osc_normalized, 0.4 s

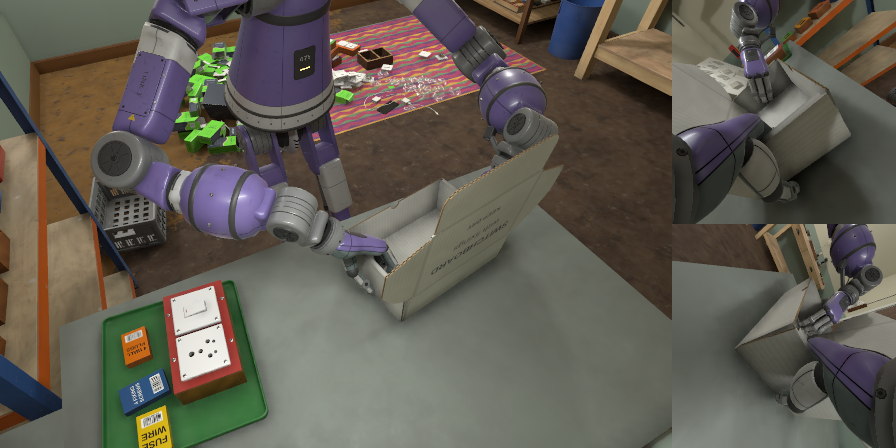R 477 -126 21, 49 -2 -87, 3 100 0, 5, tips 14 41 123, 21 61 124, 4 62 124, -12 63 121. L 479 118 21, 11 -1 -99, -5 100 -1, 40, tips 15 -19 124, 21 -74 126, 4 -74 125, -12 -75 121. Base. Camera 820 -409 677, -58 35 -74, 54 84 -3

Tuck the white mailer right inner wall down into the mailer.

[-0.001, -0.004, 0.143, 0.000, 0.000, 0.000, 0.89, -0.005, -0.088, 0.031, 0.001, 0.024, 0.005, -0.001, 0.032, 0.011, -0.001, 0.020, 0.001, 0.000, 0.000, 0.000, 0.000, 0.000, 0.000, -0.37, -0.001, 0.091, 0.001, 0.000, -0.099, 0.000, 0.000, -0.095, 0.001, 0.000, -0.096, 0.000, 0.000, 0.000, 0.000]
